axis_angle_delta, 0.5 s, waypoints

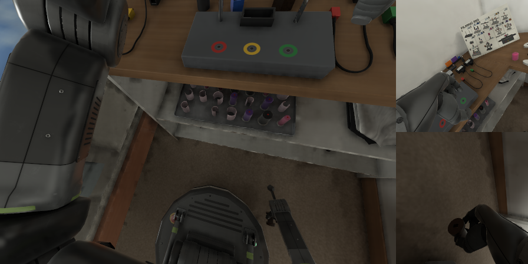R 170 -310 84, -52 26 -81, 7 -94 -35, 12, tips 15 28 124, 17 65 125, 6 45 63, -10 43 56, -22 42 51. L 465 -63 926, 3 -27 -96, -91 39 -14, 28, tips 15 -17 125, 15 -77 125, 6 -43 75, -10 -40 66, -21 -39 60. Base. Head 15 42. Camera 320 21 981, 28 20 -94, 22 -97 -13

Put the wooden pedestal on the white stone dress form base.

right position: 0.1 0.3 1.0; rotation: 0.10 -0.93 -0.36 5.8; gripper: 0.0; thumb: 0.3 2.2 -0.7; index: 0.2 -2.3 -0.8; ring: 0.0 0.0 0.0; little: 0.0 0.0 0.0
left position: 0.0 0.0 0.0; gripper: 2.8; thumb: 0.0 0.0 -0.1; middle: 0.0 0.0 0.0; ring: 0.0 0.0 0.0; little: 0.0 0.0 0.0
base: 0.0 0.0 0.0
head: 0.1 0.0
